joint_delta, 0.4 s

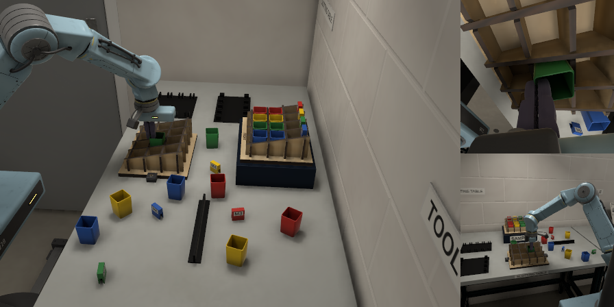R joints -7 39 37 98 -46 61 -49, 513 273 88, 3 0 -100, 100 -1 3, 2. Torso joints 489. Base. Camera 782 -785 731, -2 83 -55, 100 4 2

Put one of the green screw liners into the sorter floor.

R495513492509495476518498 B500500500
